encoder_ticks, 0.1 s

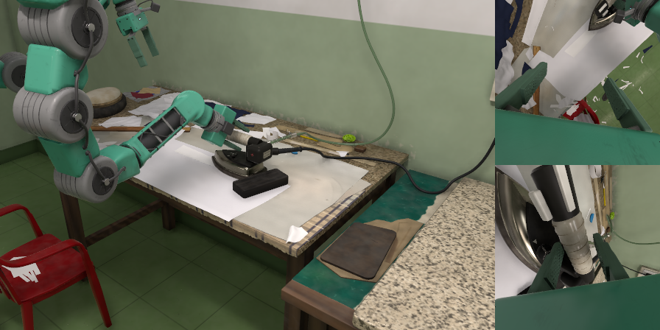R joints -10 -21 25 97 141 63 -86, 548 -208 885, 77 -16 -62, 62 -1 78, 51. L joints -12 -20 85 68 125 157 -108, 452 88 1116, 22 -26 -94, -86 -51 -6, 104. Torso joints 323. Camera -467 -1042 1449, 70 56 -44, 63 -78 0
1930,1810,2333,3155,3656,2763,1068,51,1910,1817,3012,2822,3472,3836,818,104,323

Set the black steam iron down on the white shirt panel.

1929,1810,2333,3156,3656,2762,1068,14,1910,1817,3012,2822,3472,3836,818,104,323
